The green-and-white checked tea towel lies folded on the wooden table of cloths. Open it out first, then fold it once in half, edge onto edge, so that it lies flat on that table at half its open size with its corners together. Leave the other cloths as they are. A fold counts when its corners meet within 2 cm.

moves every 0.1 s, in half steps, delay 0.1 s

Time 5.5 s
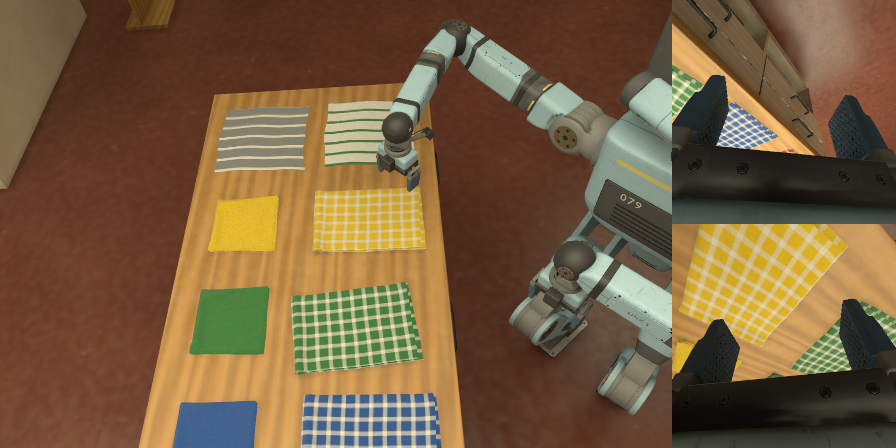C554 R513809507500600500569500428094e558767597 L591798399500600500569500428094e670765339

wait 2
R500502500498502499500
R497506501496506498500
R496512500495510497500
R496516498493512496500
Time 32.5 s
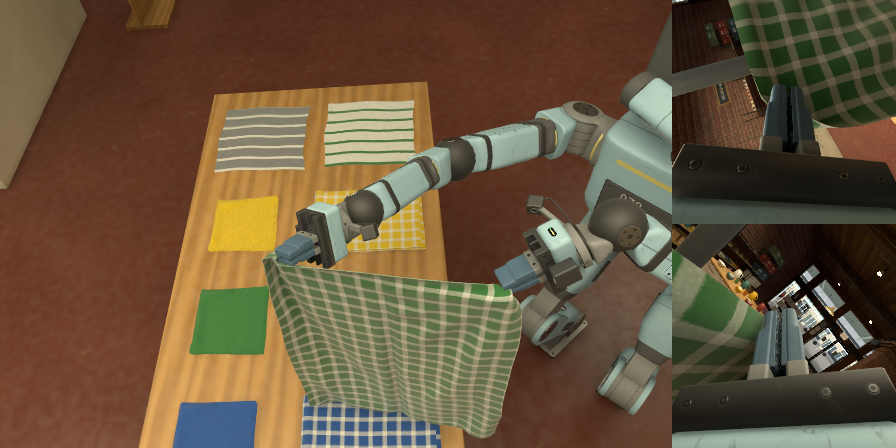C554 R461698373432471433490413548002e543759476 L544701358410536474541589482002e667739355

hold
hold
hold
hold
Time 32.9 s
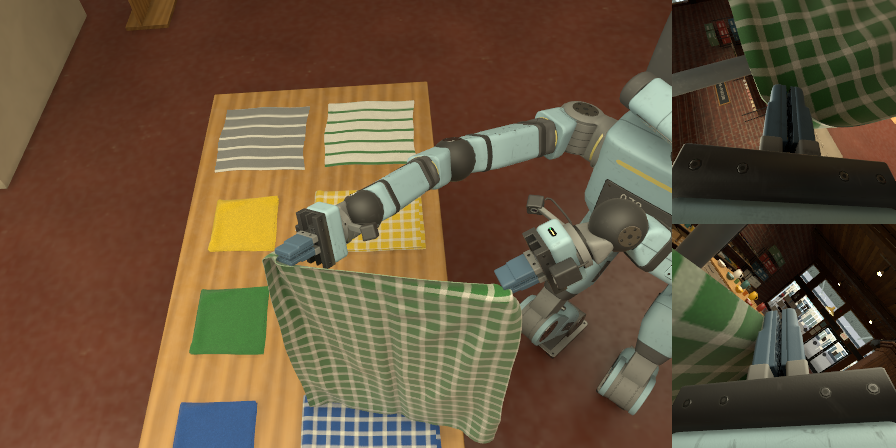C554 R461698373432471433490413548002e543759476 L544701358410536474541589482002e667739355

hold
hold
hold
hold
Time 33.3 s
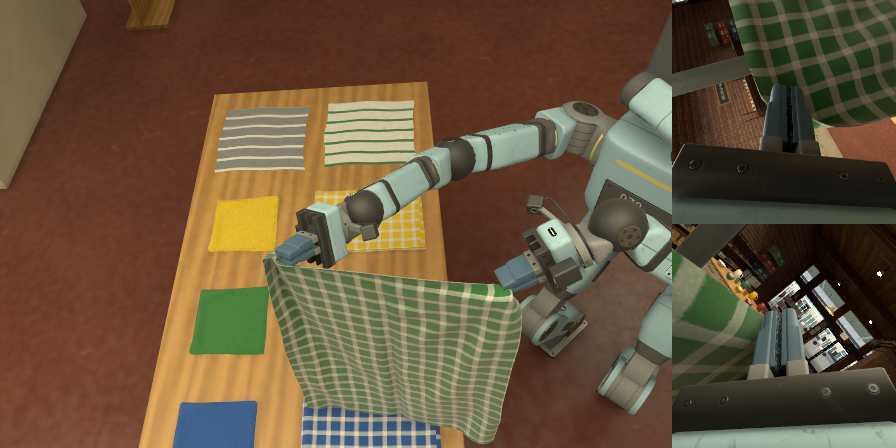C554 R461698373432471433490413548002e543759476 L544701358410536474541589482002e667739355

hold
hold
hold
hold
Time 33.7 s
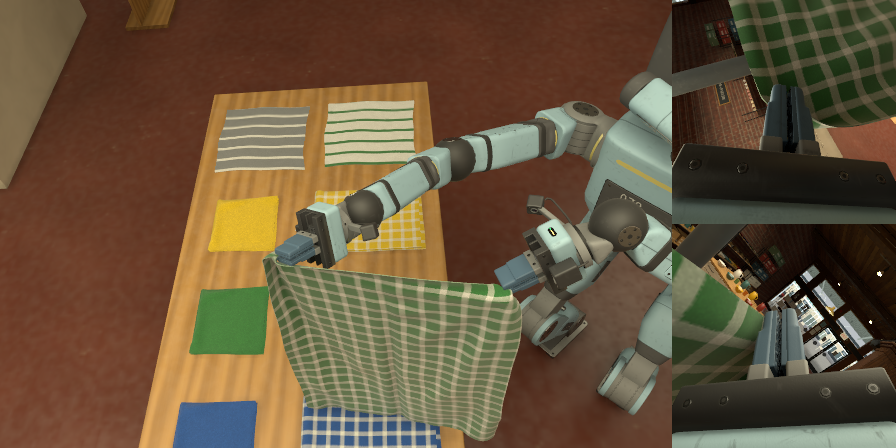C554 R461698373432471433490413548002e543759476 L544701358410536474541589482002e667739355

Le510486503
Le516476504
Le518474504
R497508514504502496500 L504506513502502496500
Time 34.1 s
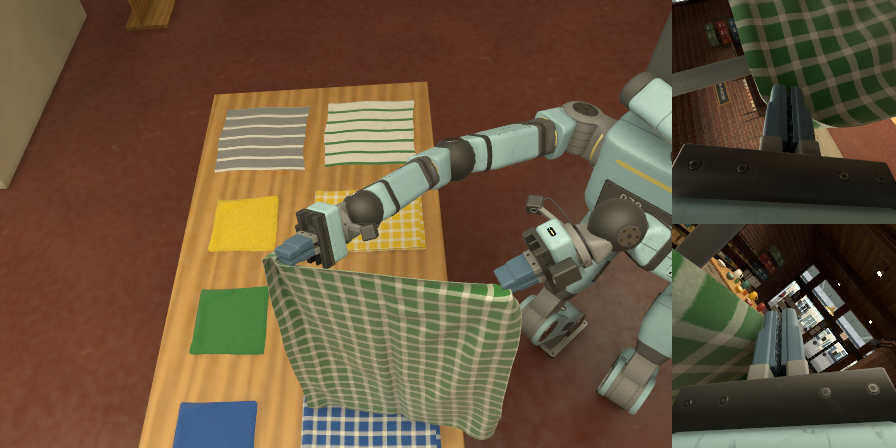C554 R461697373432471433490413548002e543760476 L543701359410536474541589482002e668737355

R495520529510504489500e477522529 L504518529507504495500
R491528540514504485500e473526536 L500526540509504496500
R491532545515504483500e473516545 L500528545512506495500
R492536547515504483500 L503530548513506493500
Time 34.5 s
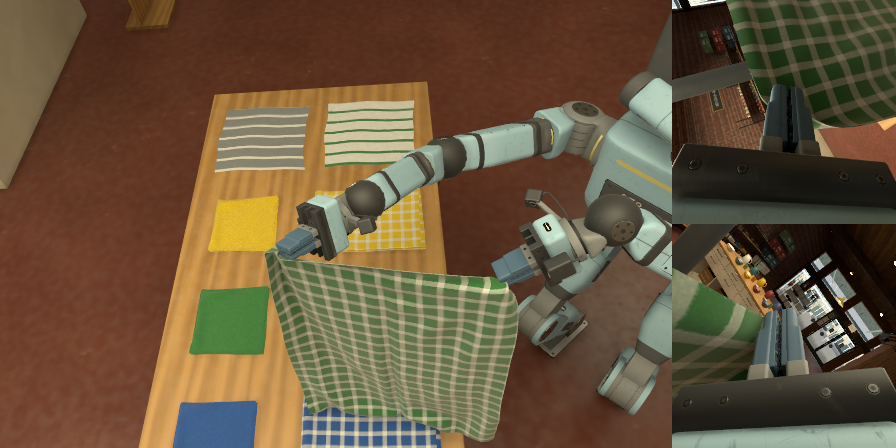C554 R460702379428483433483410541002e539763481 L543705365411540479543589485002e669736355

R494538548518504482500 L504534551513506493500e499504497
R495540551519504480500 L503538553514508494500
R493544555520504479500 L504540555515508492500
R494550557520504479500 L503544557514508489500
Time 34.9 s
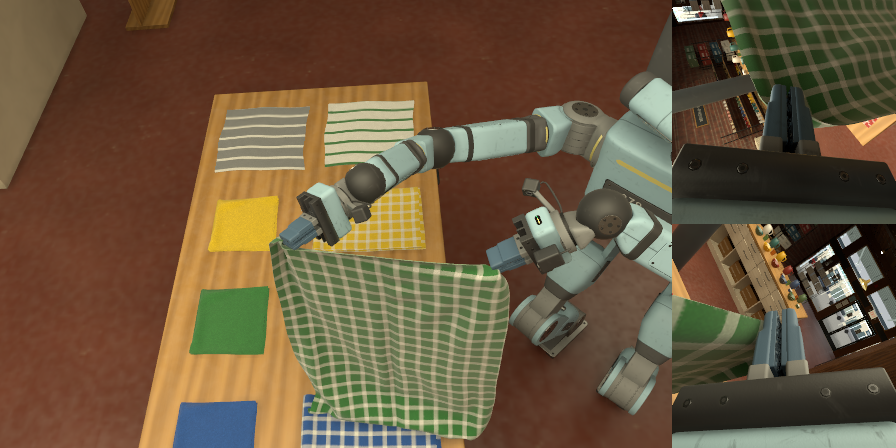C554 R459711390425501434471409531002e534766492 L544713376412546489547588492002e668738354

R495554560521506477500 L501550561514508489500
R495558560521506477500e486508551 L503552562515506492500
R497558561521506477500 L505554563515506492500
R497560561519506476500 L504556564516506490500e489516499
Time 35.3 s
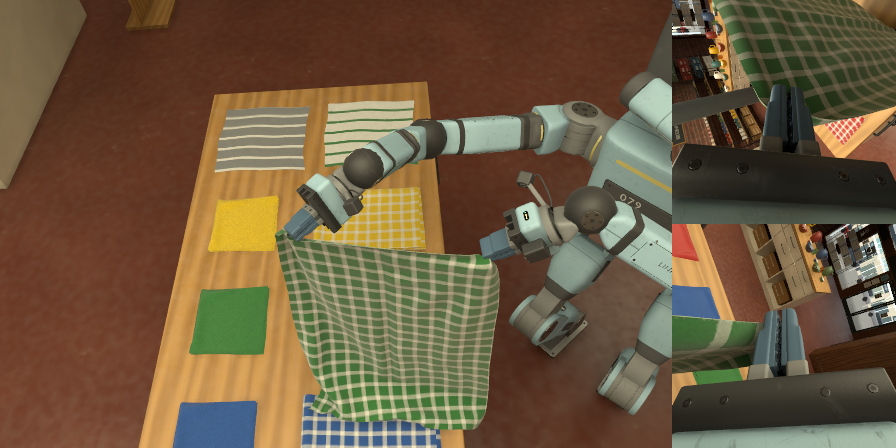C554 R458723403425523438457412519002e530769503 L544724389415553499553585498002e666743353

R496562563520506474500 L501560565516506490500e487516500
R497566565521506475500 L501562565516506490500
R497568564521506475500 L503564566516506490500
R497570564520508474500 L503568566516506490500
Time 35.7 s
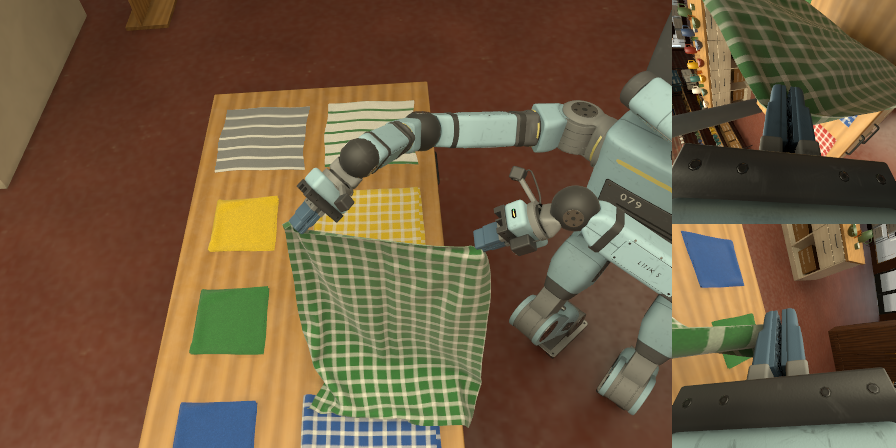C554 R458736417428545447442419509002e527773513 L544737403419558509558581506002e663747353

R499572564520508474500 L503568566517506488500
R498574566521508477500e496516545 L500570567517504488500e478528509
R498576566519508476500e497514546 L500572567517504488500e478530509
R500576567519508476500 L501572565516504490500e476536508
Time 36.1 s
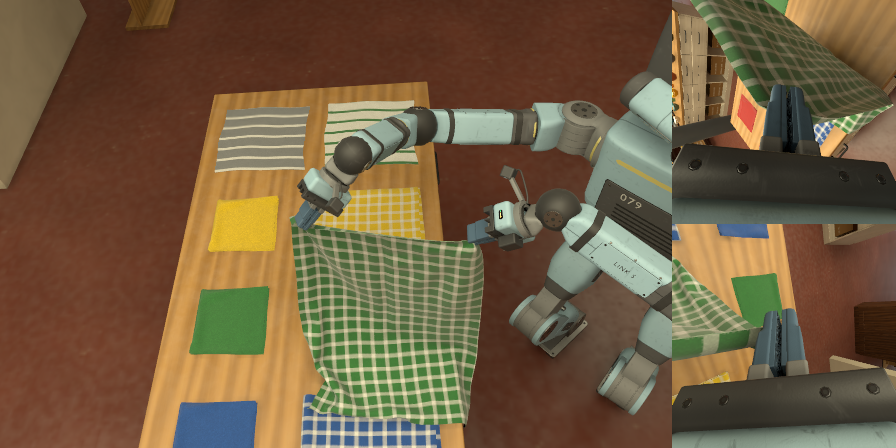C554 R457752431435564459429430503002e526777523 L544753418424562520565575513002e658754354

R500578567519506476500 L502574564518504491500e476538508
R498580566517506475500 L502574564519506489500e475540510
R500580567516508477500 L501574565517506488500
R500582567516506477500 L501576565517504488500
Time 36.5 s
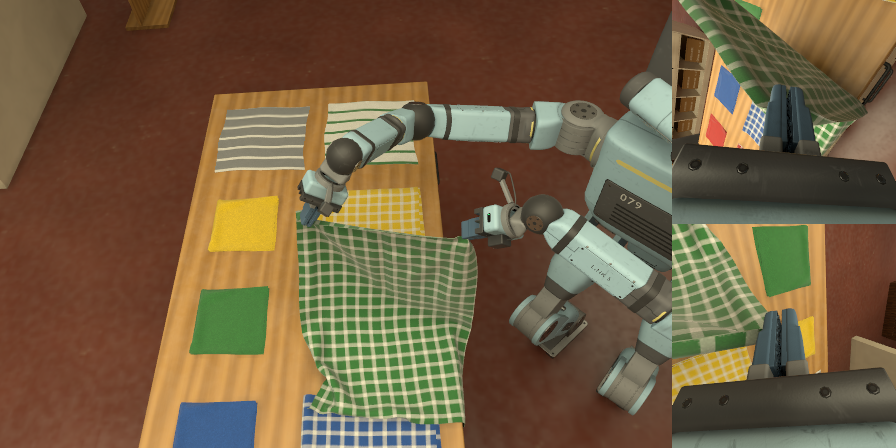C554 R457769445446579471417444499002e526782532 L544769432430565531571567521002e652763356

R500580567514506476500 L500576563517504488500
R503580566512506477500 L501576561519504489500
R502580564512504477500e508516546 L501576561519504489500e479550516
R502580564512504477500e510510543 L501578561520506487500e476550522
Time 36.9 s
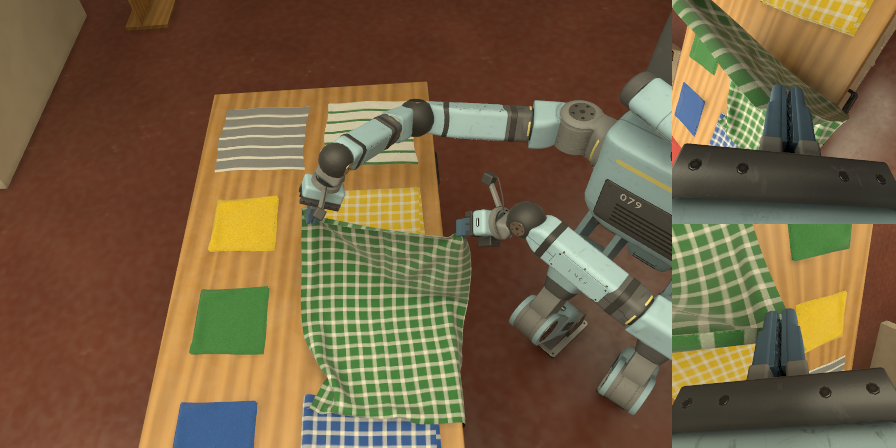C554 R457787460460590482409459498002e527788542 L544786446437565542577557527002e646775360

R502580564510506476500e507516539 L503578557520504487500
R502582559510504476500e508520533 L503578553520504487500
R501582556510504476500 L503578553521504486500
R501580556509504478500 L503576553519504485500
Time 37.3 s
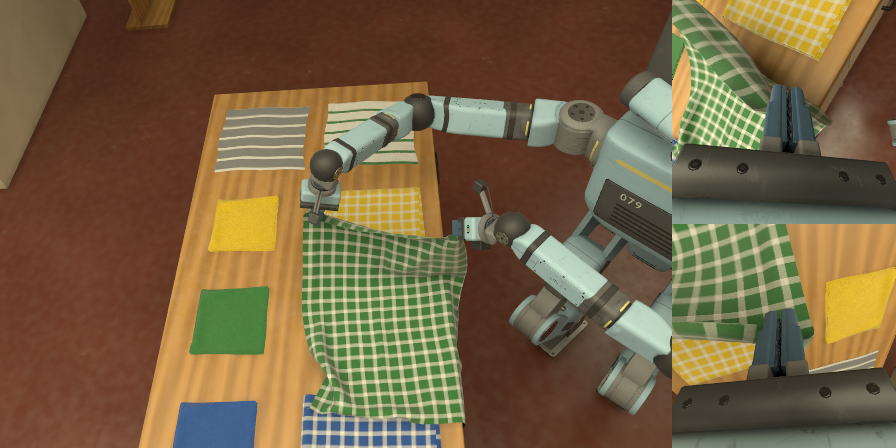C554 R458805473476597490403476499002e529792551 L545804459445564554584545532002e641787364

R504578555509504478500 L503576553518504487500
R504576555508504479500 L501574552517504488500
R504576555506502483500 L504574551516504490500e488560532
R503574557506502487500 L504574551514502489500e490554533
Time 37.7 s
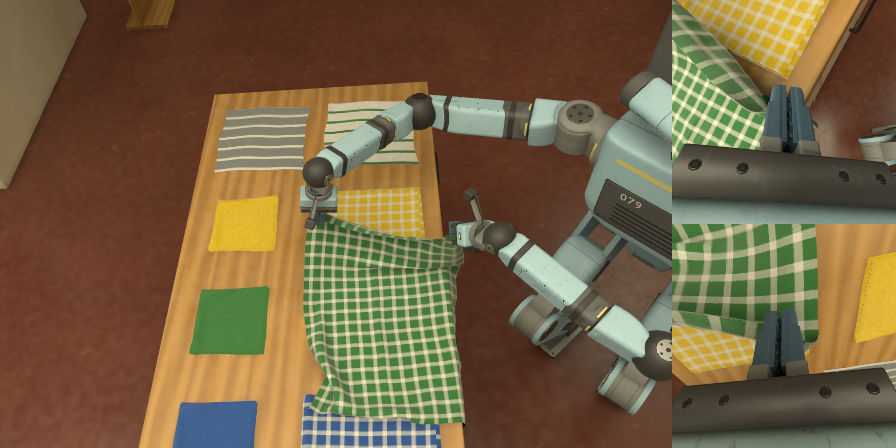C554 R458823486492600497400492500002e531797557 L545821471453561564589531534002e638802371

R504572555505502489500 L503572553513502491500e490554538
R503570557502502492500 L502570555510502494500
R503568557501502494500 L504568555507504495500
R505564556 L503564553506502496500
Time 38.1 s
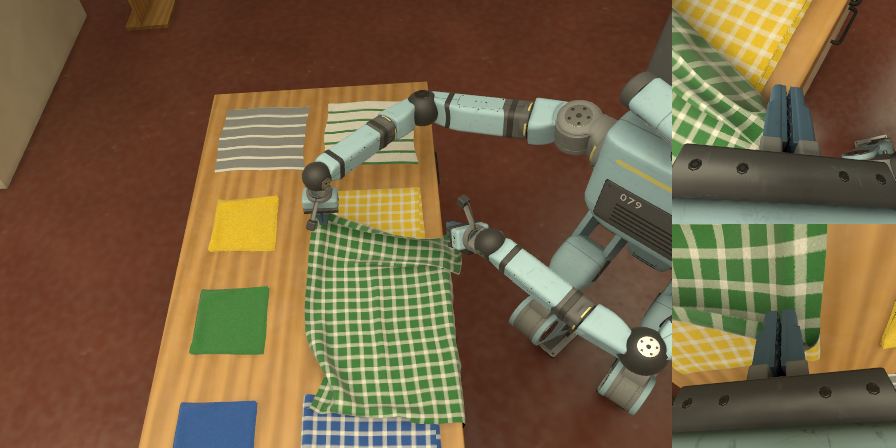C554 R459839499499600499400499502002e534801564 L546837483459558570591523535002e636814379

R505558554 L504558551505502498500
R505550549 L503550548
R505544545 L503546544503500499500e494520535
R503538539 L503538539
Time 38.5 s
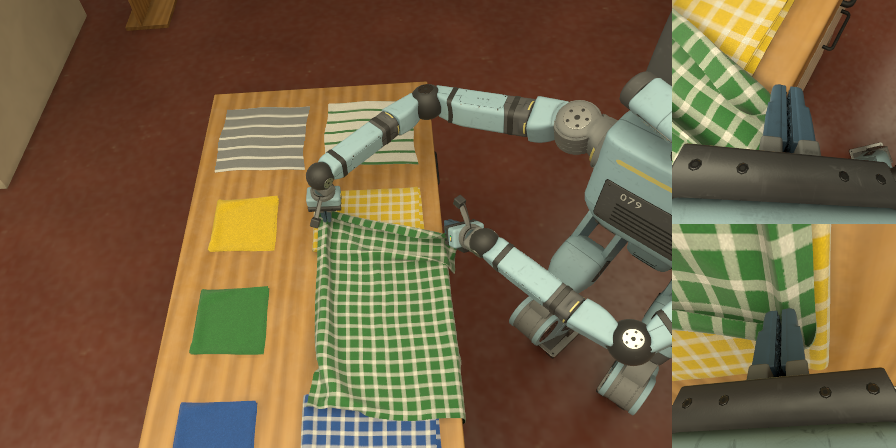C554 R460852510500600500400500502002e538802572 L547850494461556573592520534002e635824388

R503532535 L500532531
R503522521 L503522521
L501508507500500500500
hold
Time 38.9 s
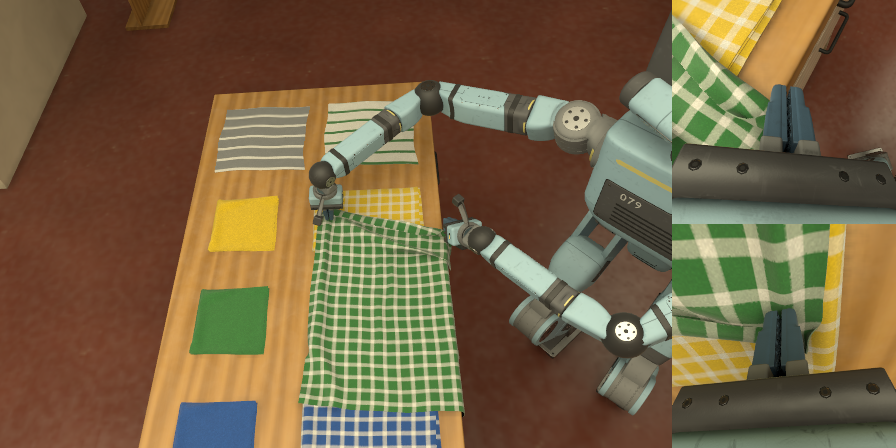C554 R461858516500600500400500502002e540803577 L547856500460555573592520535002e634827394

hold
L500500500
hold
hold
hold
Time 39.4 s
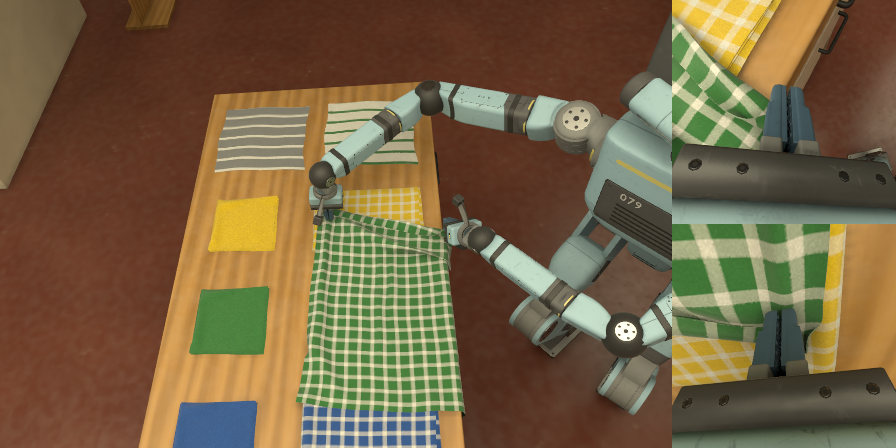C554 R461858516500600500400500502002e540803577 L547855500461555573592520534002e634827394

hold
hold
hold
hold
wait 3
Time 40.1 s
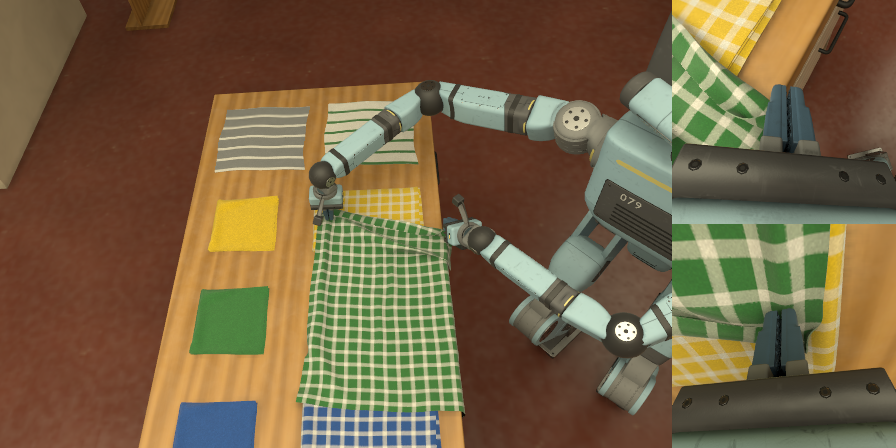C554 R461858516500600500400500502002e540803577 L547855500461555573592520535002e634827394

hold
hold
hold
hold
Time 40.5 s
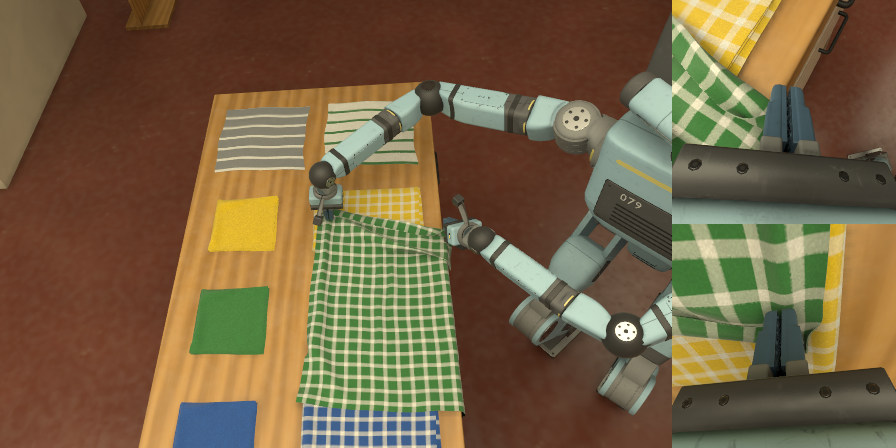C554 R461858516500600500400500502002e540803577 L547855500461555573592520535002e634827394

hold
hold
hold
hold
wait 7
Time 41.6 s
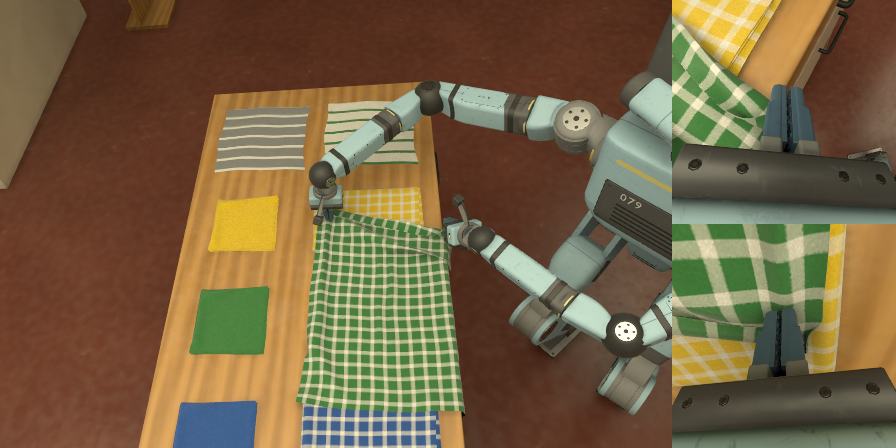C554 R461858516500600500400500502002e540803577 L547855500461555573592520535002e634827394

hold
hold
hold
hold
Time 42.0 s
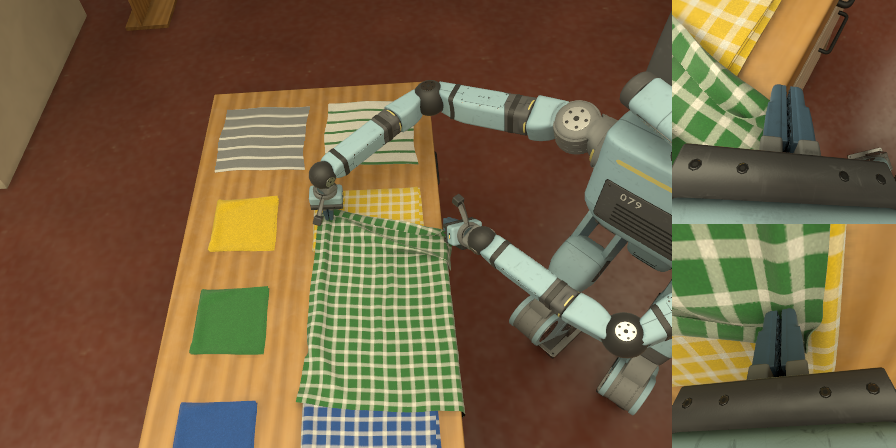C554 R461858516500600500400500502002e540803577 L547855500461555573592520534002e634827394

hold
hold
hold
hold
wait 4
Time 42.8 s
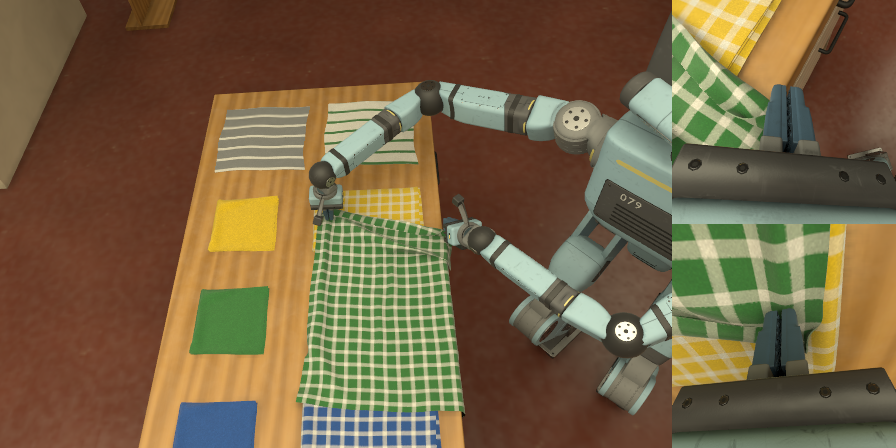C554 R461858516500600500400500502002e540803577 L547855500461555573592520534002e634827394

hold
hold
hold
hold
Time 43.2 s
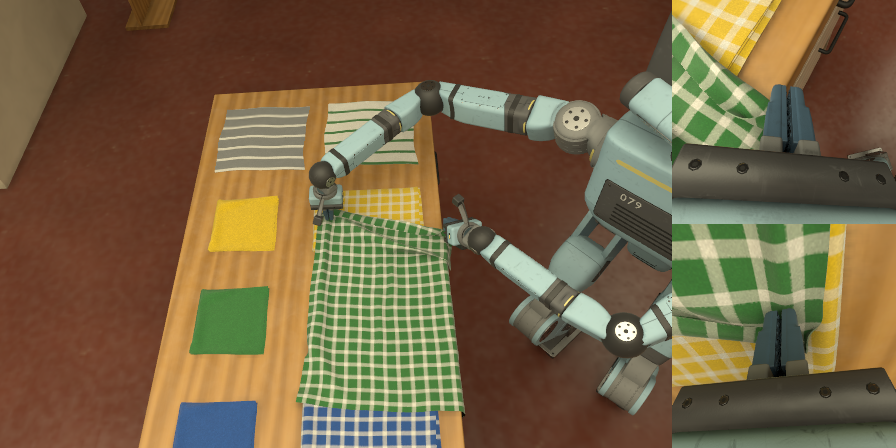C554 R461858516500600500400500502002e540803577 L547855500461555573592520535002e634827394

hold
hold
hold
hold
hold
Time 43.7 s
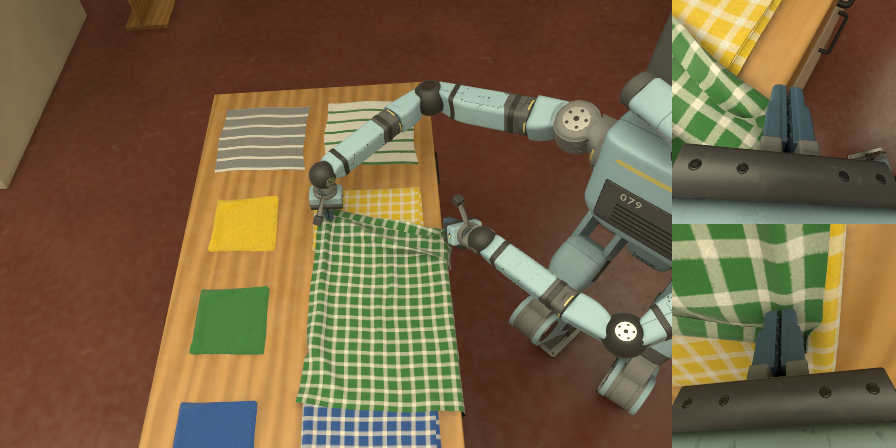C554 R461858516500600500400500502002e540803577 L547855500461555573592520534002e634827394

hold
hold
hold
hold
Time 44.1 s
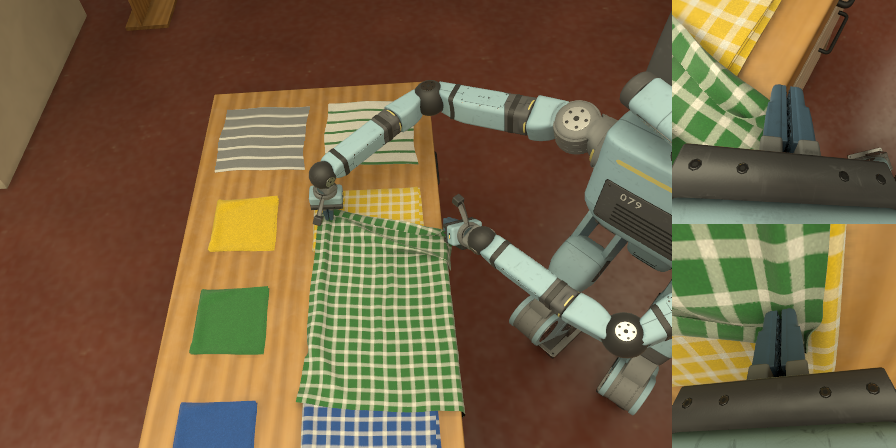C554 R461858516500600500400500502002e540803577 L547855500461555573592520534002e634827394

hold
hold
hold
hold
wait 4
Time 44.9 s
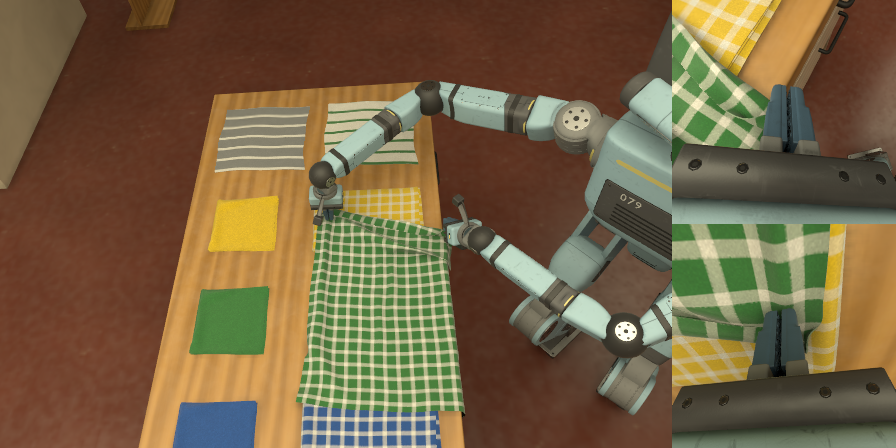C554 R461858516500600500400500502002e540803577 L547855500461555573592520534002e634827394

hold
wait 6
Le494486499
Le492472494
Le489464495
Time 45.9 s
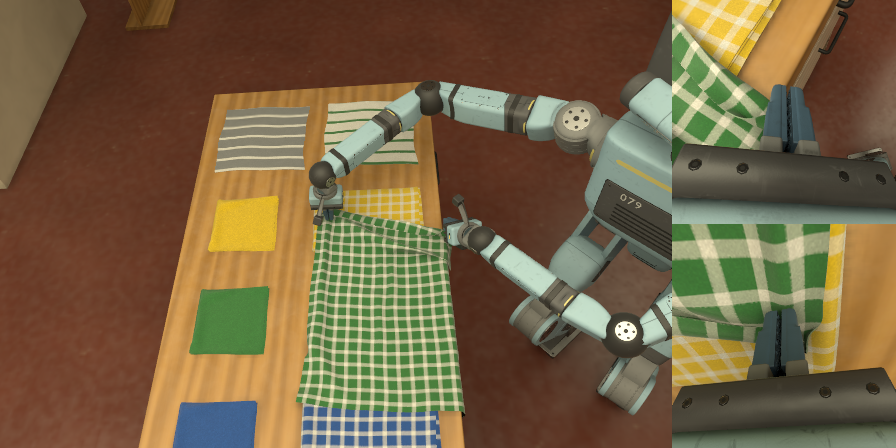C554 R461858516500600500400500502002e540803577 L547855500461555573592520534002e634826394

R500500504502500501500 L502498505504500502500e494474495
R501500512504500500500 L504494513508496506500
R504500520507498499500 L505492521513494511500
R503500521507498499500 L506490523514492512500
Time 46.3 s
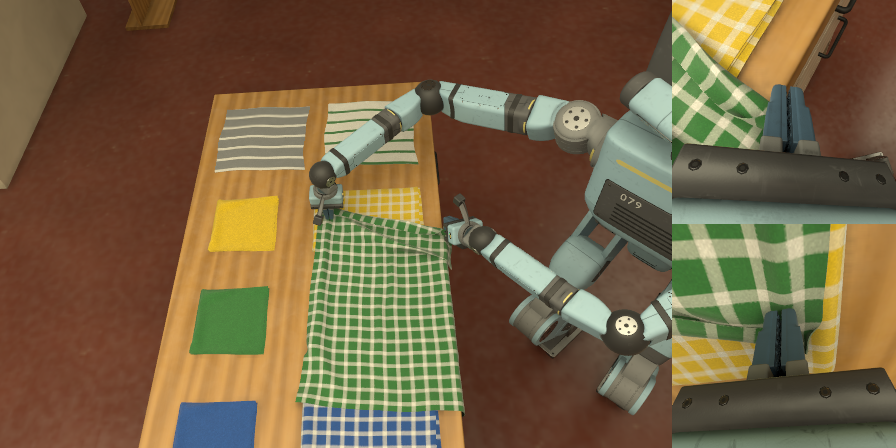C554 R461858517500600501400500502002e540802577 L547855502459552575591521536002e633821393

R503500521509500500500 L505492525514492512500e507522504
R503500521509500500500 L504492524514492512500
R504500520507500499500 L507492521514494512500
R503500517507500499500 L506492519513494511500
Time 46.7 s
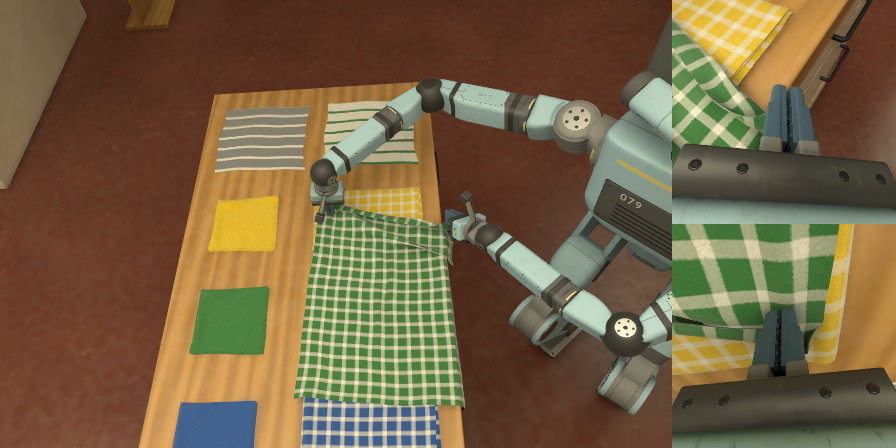C554 R461858522500600507400500501002e541802579 L548853507450540577587524544002e634825394

R503500513 L503496513510496507500
L502498505
hold
hold
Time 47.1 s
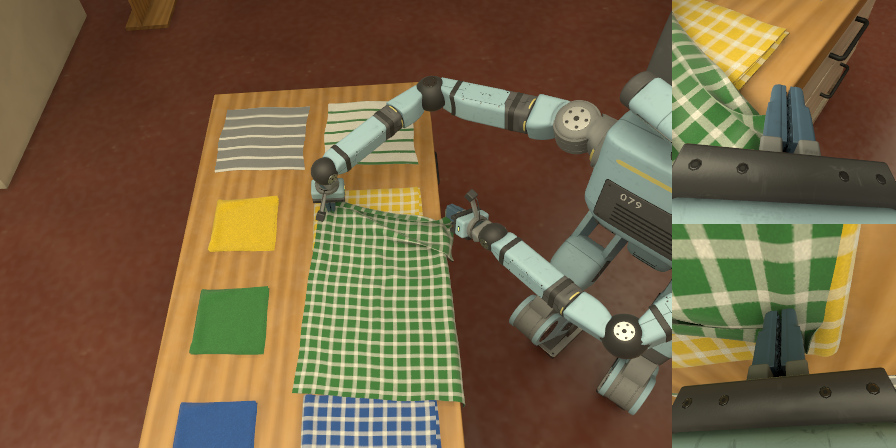C554 R462858525500599511400500501002e542801580 L549852510446531578584526548002e635830395

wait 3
R499498497 L499498497
R496482480499500502500 L496482485496498500500
R493466461498500504500 L495466470492498503500e507506481
R493452447496498504500 L494454459490498502500e512516479
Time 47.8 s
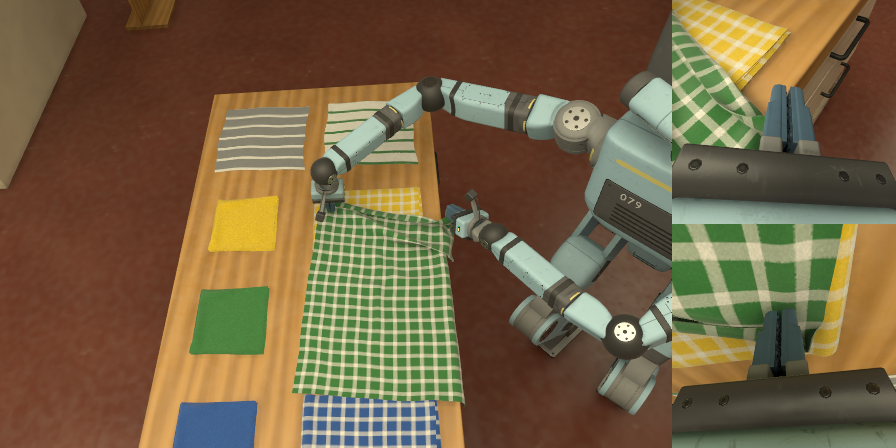C554 R462856523500599510400500501002e541801579 L549850508445533577584526548002e636829394

R490444439495498506500 L492446454490498502500e514518480
R487440436494498508500 L491442451487498503500e511504479
R488440434494498508500 L490442448487498504500
R489438432493498510500 L490438448487498504500
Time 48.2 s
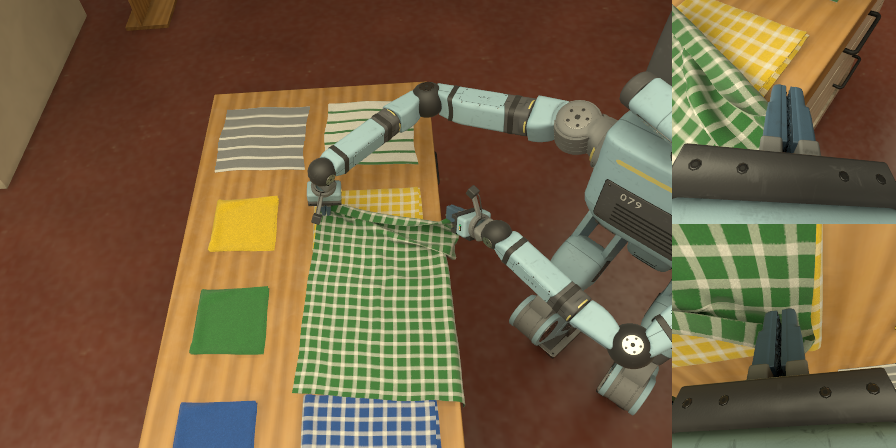C554 R459844510495600506400495500002e537801572 L547839498444538573583532547002e638832389

R489436432493498510500 L490438448485498504500
R487432431493498510500 L488436447485496504500e494440463
R487432431492498512500e481484457 L488434447487496504500
R487432431491498513500e483482458 L488432447485498504500
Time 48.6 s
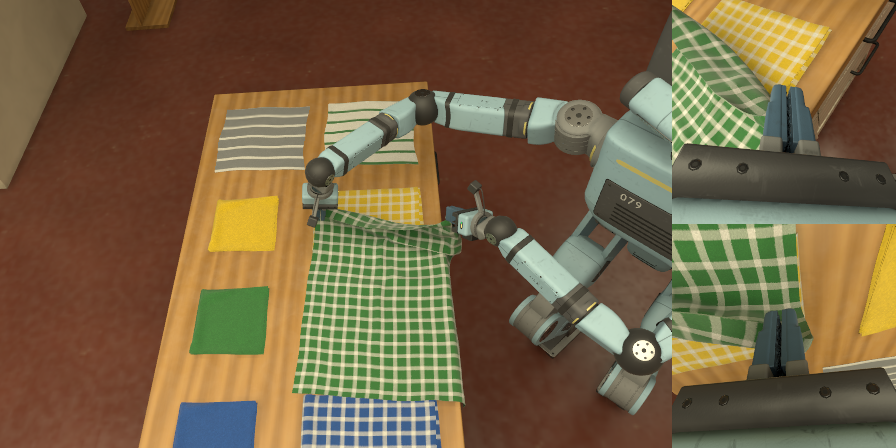C554 R457830495488599501401488499002e533800563 L545825487441544567580540544002e637821381

R486430430491498513500e485484454 L488432447484498505500
R486428430492498516500e484480452 L487430445484496505500
R486426430491498518500 L487428445482496505500
R486426430488496519500 L487426445481496506500
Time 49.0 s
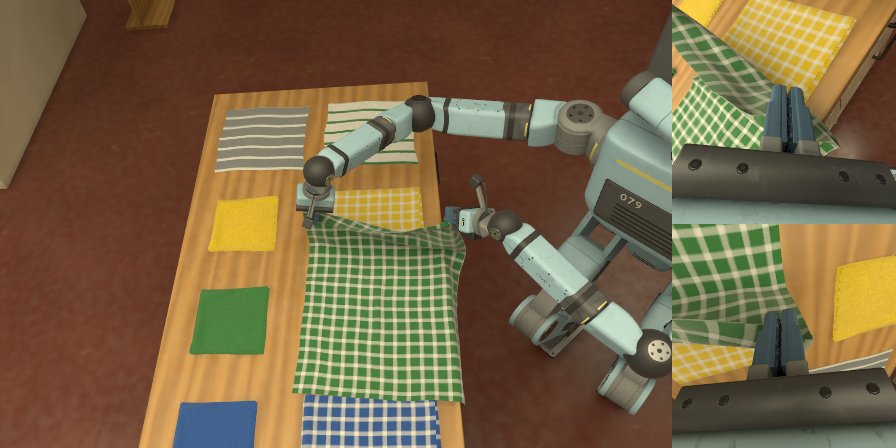C554 R454814479477597494403477499002e529796553 L542809474438550561578548541002e637807374

R484426429488496519500 L486428444478496509500
R485426428488496523500e493488470 L484428443477496511500e506430483
R485428428488494528500e492478458 L482430442475494510500e507428486
R481426430488494528500e496480458 L484430443474494512500e508432488
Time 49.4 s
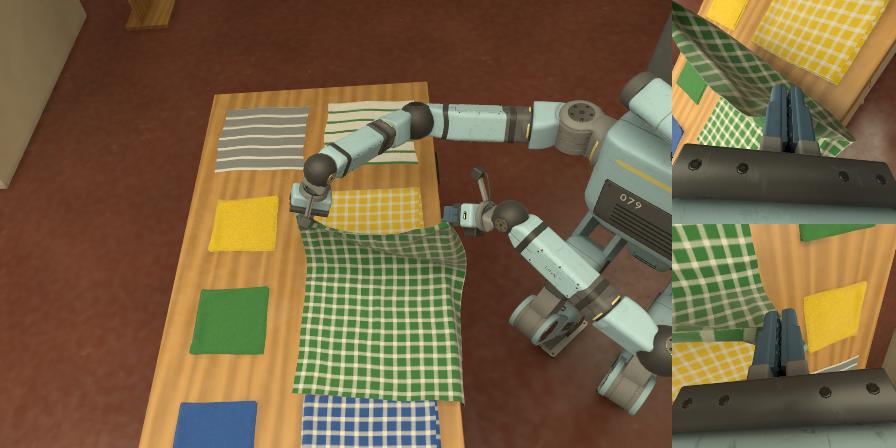C554 R450797463463592485407462499002e527792542 L539793462433555550573559534002e638793369

R483426431486494529500e496478458 L483428445476494513500e510436489
R485428432487494531500e497480461 L481428444476494513500e510438494
R484426434487496531500e498480459 L482428446475494514500e512442495
R483424436488496530500e499478457 L484426447479494516500e514444494
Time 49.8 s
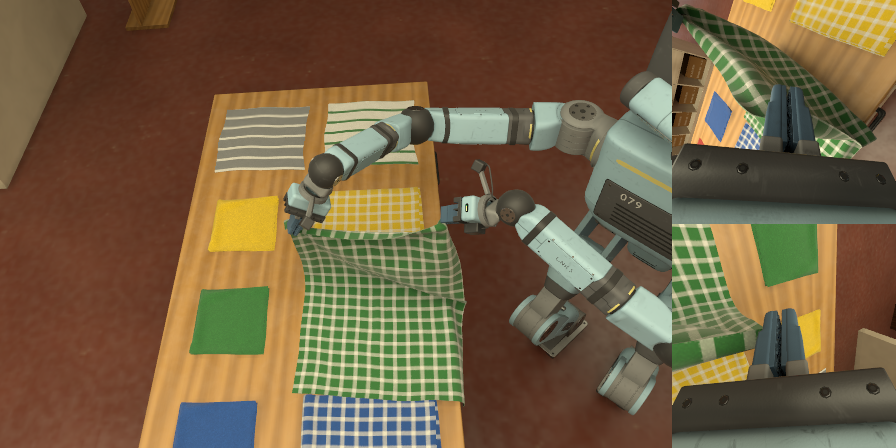C554 R446781447445579474418443499002e526787532 L535777449426556536566571525002e640778367

R486422439489496530500e501476458 L486422453481494515500e513450497
R487420445490498529500e503474459 L486420457487494513500e511456501
R487420449491498527500e504472455 L486418462490496515500e511460501
R487418454492500525500e507468454 L488416465493496514500e510464503
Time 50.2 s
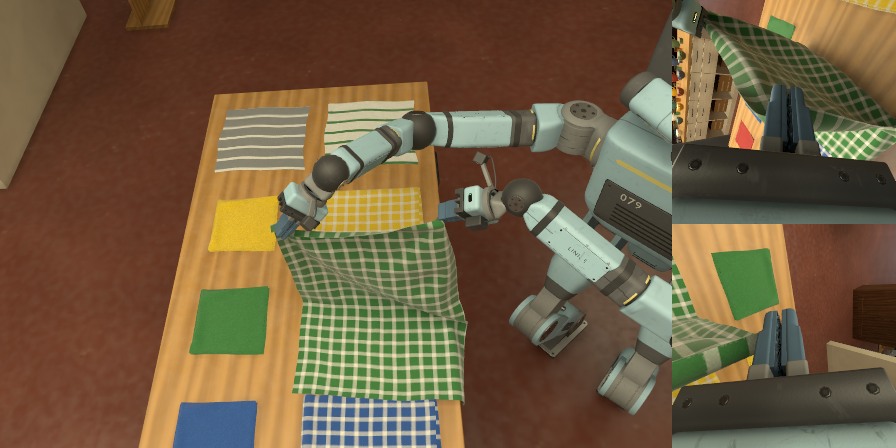C554 R443764434430563467432426503002e526781522 L532760438418552525557581517002e643767367

R489416459492502521500e509464455 L490416471497496514500e505468507
R493416465493500519500e511460456 L492414476502498514500e511458505
R493416470494500517500 L494414481502500514500e513456506
R495418473495502515500 L495416484504500515500e506466510
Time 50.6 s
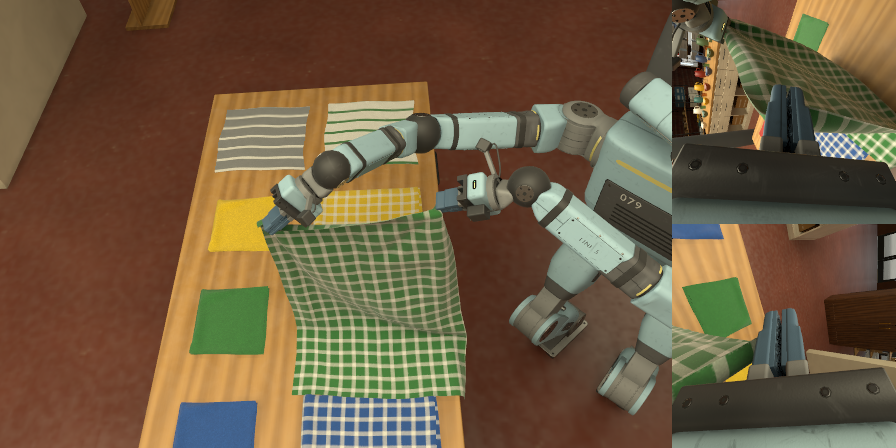C554 R440745424421549463445417507002e528773512 L529741431413543522547587516002e645758368

R496424476496502513500 L496420487504500515500e504476511
R495436484498502513500 L497430492507502513500e502482510
R499448497500502509500 L499444502509504509500
R506474528503504504500 L505472530511506505500
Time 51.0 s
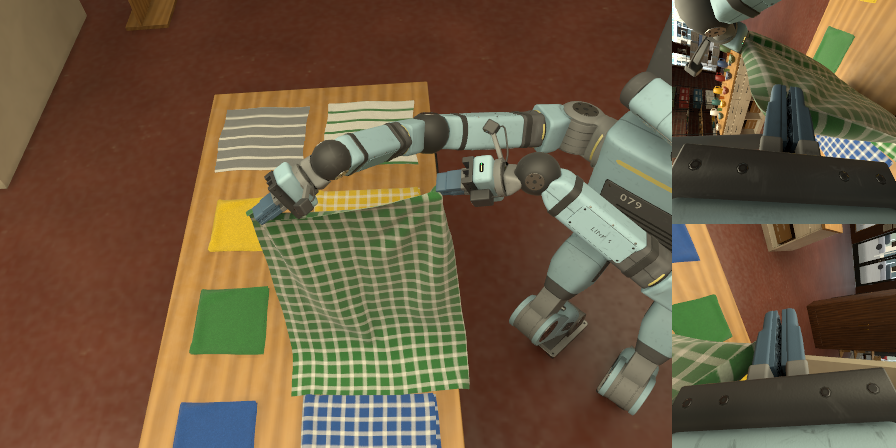C554 R439728419416540463454412510002e531763502 L528723429409534524538590519002e646752370

R510502556505504498500 L512500557513508502500
R509516572507506495500 L513512569513508497500
R509520572508506493500 L511516568513508496500
R511522568508504493500 L513518564513508496500e488508514
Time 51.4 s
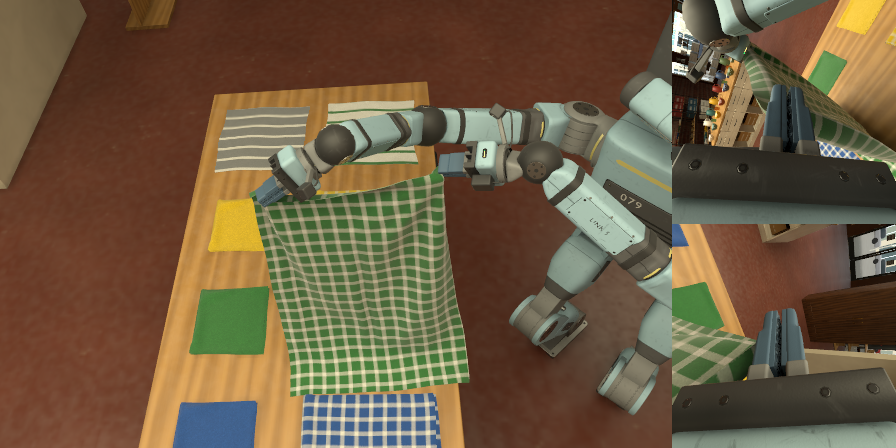C554 R441726429415541467454412509002e530764510 L530721439410530531538589525002e644753372

R509524567508504493500 L512522562513508497500e488508514
R508528569506504492500 L509526563511508496500
R506534568505504489500e497518561 L508530564512508495500
R505540565505504489500e497516559 L507534562513508493500
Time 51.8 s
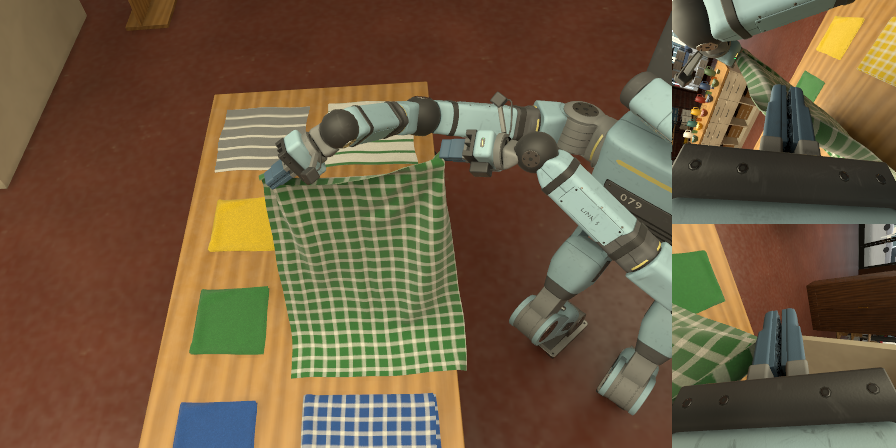C554 R444731444416547473450414506002e528769524 L533726453413529540543585531002e641756376

R505542563508504488500 L506538559513508493500
R503544562508504488500 L506542559513508493500
R503546562506504487500 L504544560513508493500
R501548561507504486500 L501548561511508492500
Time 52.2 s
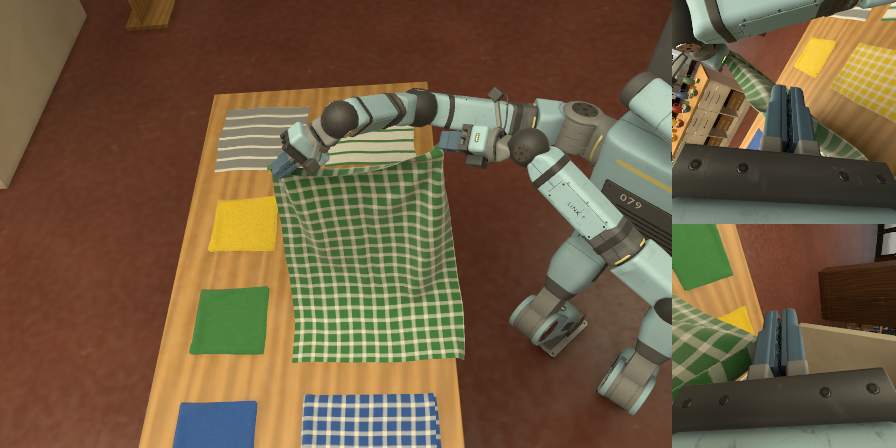C554 R445740459419555478443418503002e527773536 L534734466417530548549579536002e637761380

R498546557508506484500 L500550558512508490500e485526521
R498546553507506481500 L501554552512508490500
R501548547508506479500 L501554547512506490500
R499548542508506479500e505506522 L501556547512506490500
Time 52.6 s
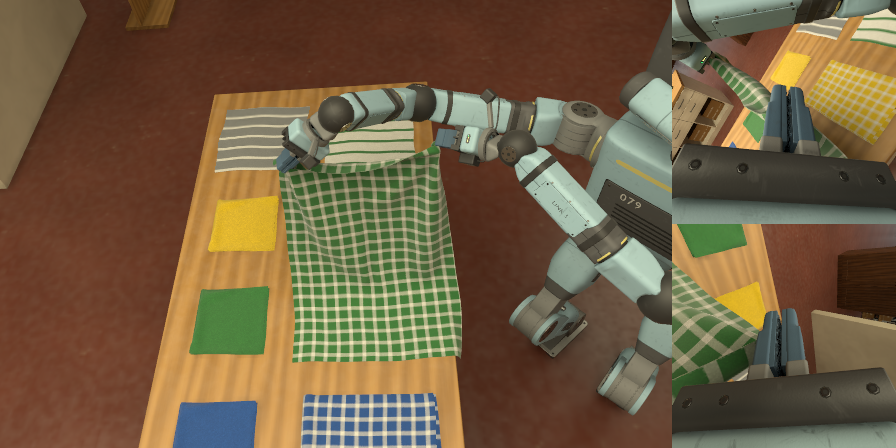C554 R445751471426565484434425501002e528778545 L534745479422531555557572540002e633768385

R499546538507504481500 L501554543512508490500
R499538533508504484500 L501548534509506491500
R500532522507504486500 L499540524506504492500
R501518512 L500522513
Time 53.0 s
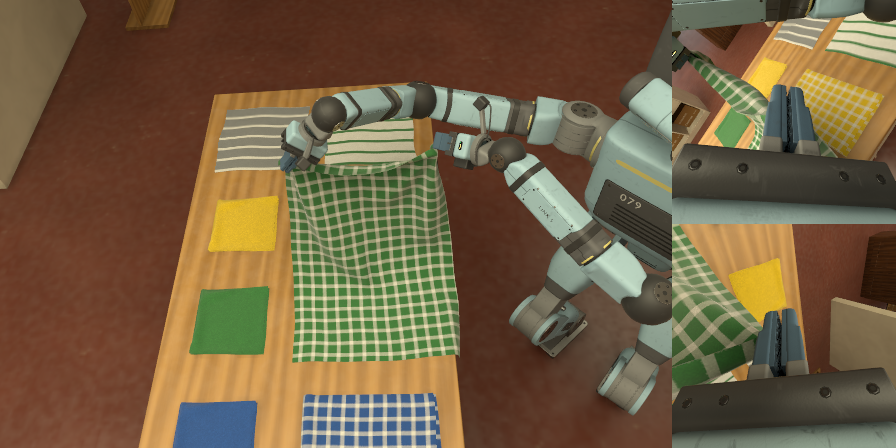C554 R444761480435576491424435500002e529779549 L534757489428531561564564542002e630777390

hold
hold
hold
hold
